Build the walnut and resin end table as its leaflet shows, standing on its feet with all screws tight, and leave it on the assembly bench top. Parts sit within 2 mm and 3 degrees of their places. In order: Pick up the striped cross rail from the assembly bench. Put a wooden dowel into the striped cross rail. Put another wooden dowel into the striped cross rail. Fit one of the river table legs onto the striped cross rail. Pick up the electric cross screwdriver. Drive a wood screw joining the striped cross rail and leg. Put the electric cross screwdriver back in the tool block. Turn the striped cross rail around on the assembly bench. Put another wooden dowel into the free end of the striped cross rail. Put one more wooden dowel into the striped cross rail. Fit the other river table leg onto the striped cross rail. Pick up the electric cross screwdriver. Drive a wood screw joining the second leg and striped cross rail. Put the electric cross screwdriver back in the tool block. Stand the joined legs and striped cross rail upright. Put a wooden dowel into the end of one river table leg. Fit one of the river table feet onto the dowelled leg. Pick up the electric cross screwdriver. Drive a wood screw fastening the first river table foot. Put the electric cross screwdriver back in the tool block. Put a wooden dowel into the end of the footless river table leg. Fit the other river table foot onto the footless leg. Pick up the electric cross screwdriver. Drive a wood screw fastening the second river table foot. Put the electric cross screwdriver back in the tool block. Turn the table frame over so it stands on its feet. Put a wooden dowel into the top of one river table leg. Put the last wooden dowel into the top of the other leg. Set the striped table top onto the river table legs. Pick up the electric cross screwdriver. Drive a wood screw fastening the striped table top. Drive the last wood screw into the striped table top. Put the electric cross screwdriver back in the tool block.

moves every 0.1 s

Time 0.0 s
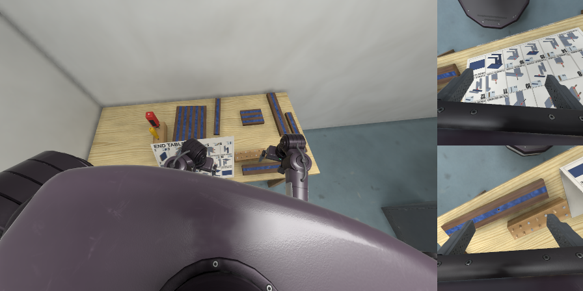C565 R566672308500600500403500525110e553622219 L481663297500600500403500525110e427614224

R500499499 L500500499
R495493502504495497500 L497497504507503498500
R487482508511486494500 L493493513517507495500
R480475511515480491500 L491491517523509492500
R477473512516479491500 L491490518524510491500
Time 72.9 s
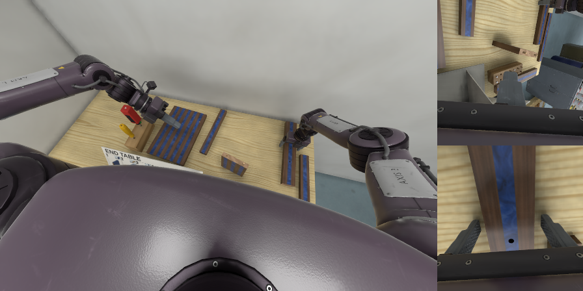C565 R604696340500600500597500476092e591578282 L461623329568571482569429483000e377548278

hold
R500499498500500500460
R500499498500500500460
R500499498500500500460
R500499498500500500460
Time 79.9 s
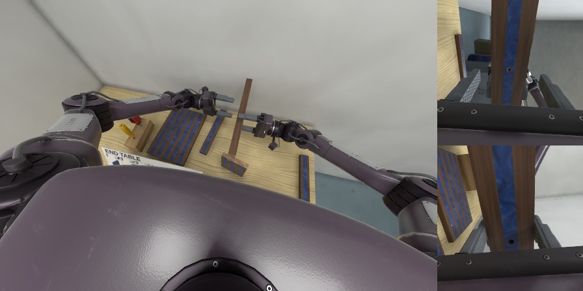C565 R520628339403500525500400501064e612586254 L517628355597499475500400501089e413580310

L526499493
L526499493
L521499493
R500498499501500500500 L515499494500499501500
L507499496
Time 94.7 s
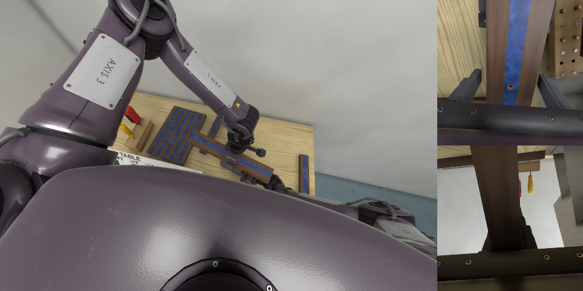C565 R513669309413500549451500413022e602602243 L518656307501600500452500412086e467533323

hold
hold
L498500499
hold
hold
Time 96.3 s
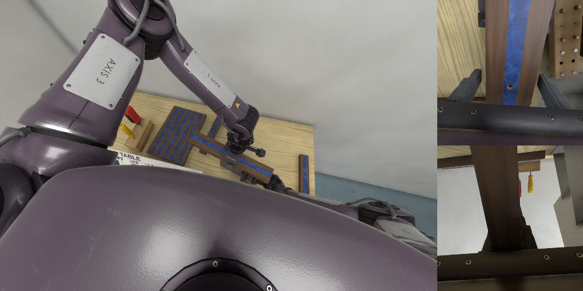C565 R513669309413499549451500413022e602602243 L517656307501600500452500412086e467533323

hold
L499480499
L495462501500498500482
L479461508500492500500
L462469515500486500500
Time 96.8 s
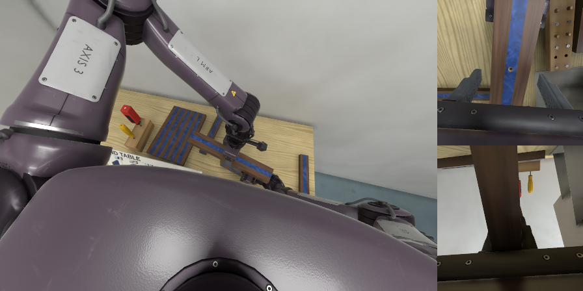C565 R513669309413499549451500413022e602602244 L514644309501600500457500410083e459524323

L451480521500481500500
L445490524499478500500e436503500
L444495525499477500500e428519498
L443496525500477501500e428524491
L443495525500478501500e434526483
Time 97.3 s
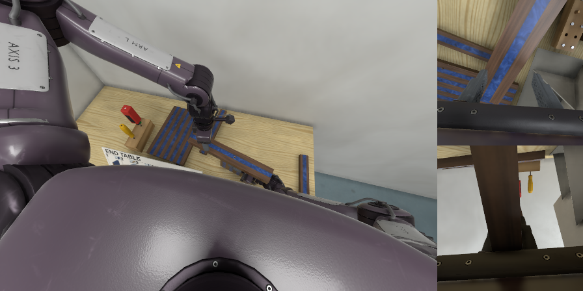C565 R513669309413499549451500413022e602603243 L486638322501600500496500400068e423527320

L444494526500478501500e441519477
L444495526500477501500e449513473
L443496525500477501500e455516471
L443495524500478501500e461513470
L443495524500478501500e470507472
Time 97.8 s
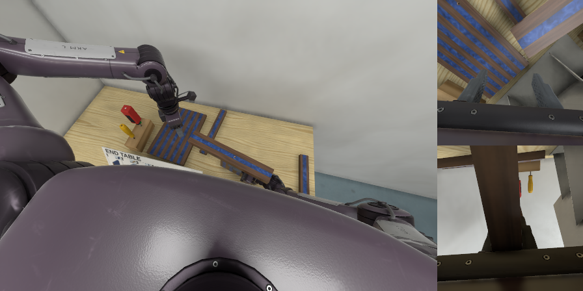C565 R513669309413499549451500413022e603603243 L454635336501600499538499408068e394536305

L445494525501477500500
L446495525501477500500
L446495524500478501500
L445494524500478501500
L445493524500477501500
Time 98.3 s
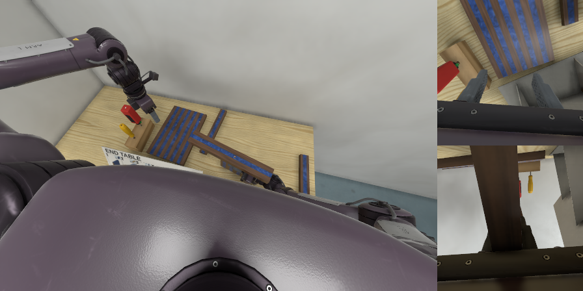C565 R514669309413499549451500413022e603602243 L424632350501600500574499432068e384540292

L445493524500477501500e498499497
L445494525501478501500e503496504
L446495525501478501500
L451500522500480501500
L458507519500483501500
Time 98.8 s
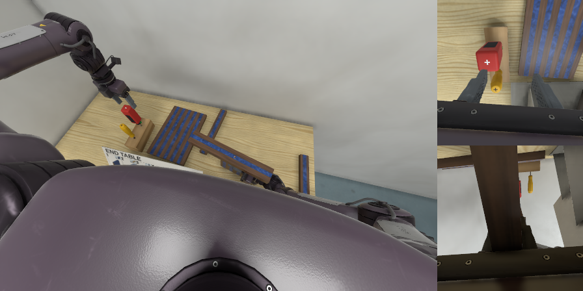C565 R514669309413499549451500413022e603602243 L394630364500600499595499469068e385540294

L476513511501490501500
L492516503
L500512499
L501507498
L501503499
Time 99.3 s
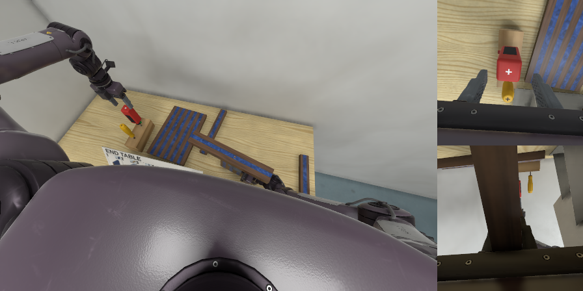C565 R514669309413499549451500413022e603603243 L387637367500600500597500478068e387542297

L501501499500500500500
hold
hold
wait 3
L502498498
hold
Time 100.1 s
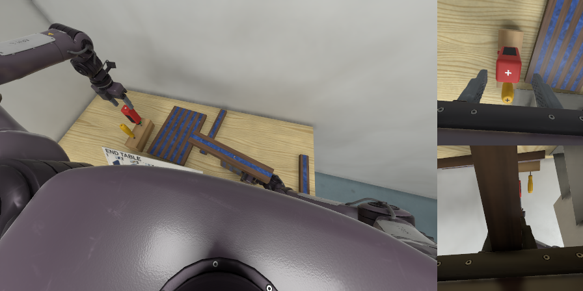C565 R514669309413499549451500413022e603603243 L388638367500600500597500478068e387542297

hold
hold
L499508499500500499500
L497517500
L498523500e505513508
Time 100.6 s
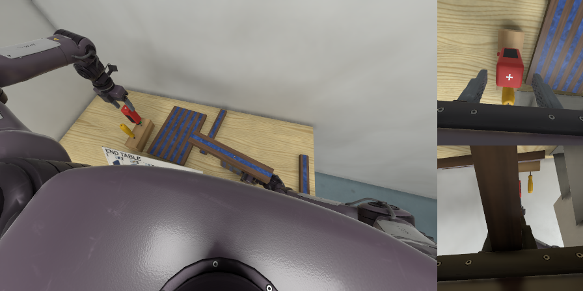C565 R514669309413499549451500413022e603603243 L387643367501600500597499477068e388543298

L500525500e506516507
L501527499500500500500
L502526499
L501524498
L500520498
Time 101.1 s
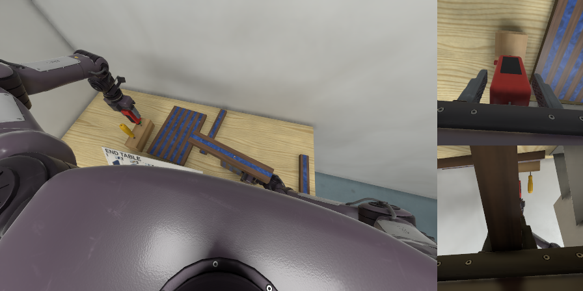C565 R514669309413499549451500413022e603602243 L387657367501600499597499478068e391550302

L501516499
L501511499
L501505499
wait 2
L500499498500500500460
L500499499500500500460
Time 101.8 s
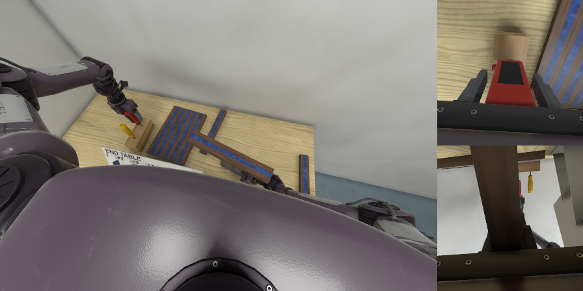C565 R514669309413499549451500413022e603602243 L387662367501600500597499477068e392552303

L500499499500500500460
hold
L501499498500500500460
L501499498500500500460
L501499498500500500490
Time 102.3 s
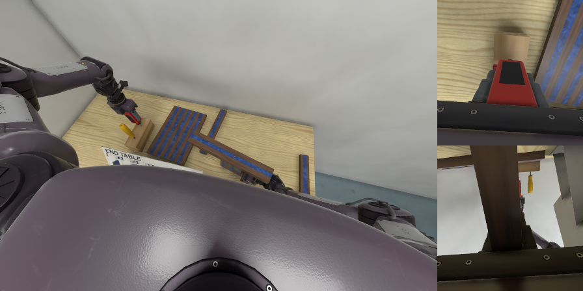C565 R514669309413499549451500413022e603602243 L387662367501600500597499477042e392552303

L501499498500500500490
L501499499500500500490
hold
hold
hold
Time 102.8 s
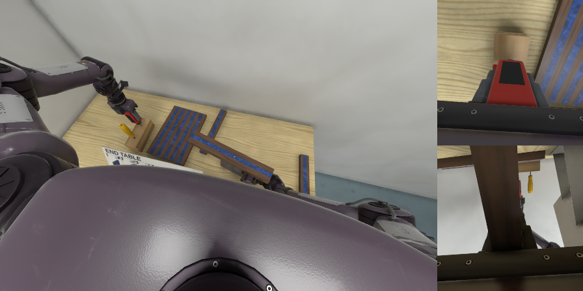C565 R514669309413499549451500413022e603602243 L387662367500600500597500477042e392552303

hold
hold
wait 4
Le501506500
L501497499
L500482498
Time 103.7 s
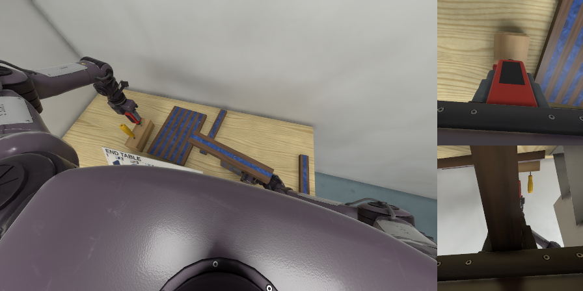C565 R514669309413499549451500413022e603603243 L387661367500600500597500477042e392554303

L501462498
L502447497
L506441495
L520455483500500498500
L535474469500500496500
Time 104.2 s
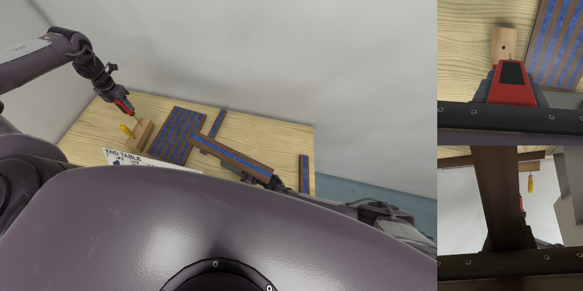C565 R514669309413499549451500413022e603603243 L393637362502600500597498477042e384546293

L544490460500500495500
L547499459500500495500
L550502461500500496500
L552500464500500496500
L554498467500500496500
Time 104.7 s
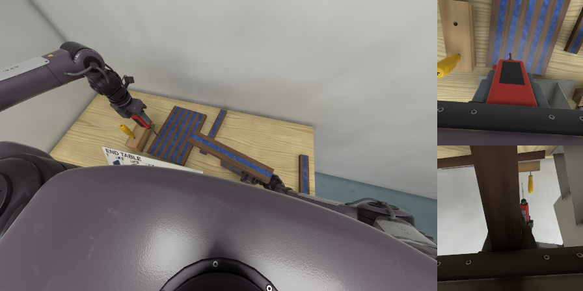C565 R514669309413499549451500413022e603603243 L420636342510600501597491477042e377548280

L555498468
L556496471
Re501499502 L557495472e510496522
L557494474e514494529
L557494475e520494535
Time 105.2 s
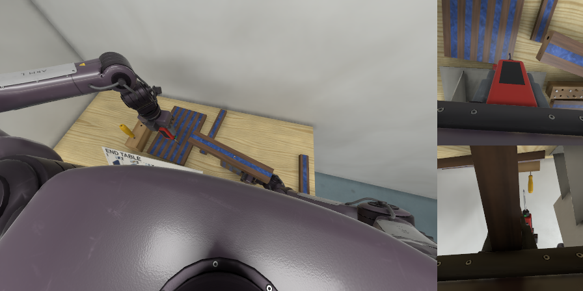C565 R513669309413499549451500413022e603603244 L450635328511599501597490477042e381546288

L556495473e525495538
L555494472e530495540
L554494469e536496541
L553495467e544495542
L550496464499500501500
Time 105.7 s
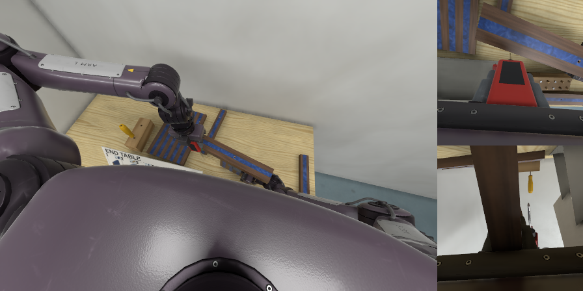C565 R513669309413499549451500413022e603603243 L480633311511599501597490477042e399544310

L548495461499500502500
L546496458500500502500e570488534
L543497456500500503500e579485526
L540497453500500503500e584483515
L537498451500500503500e581491506
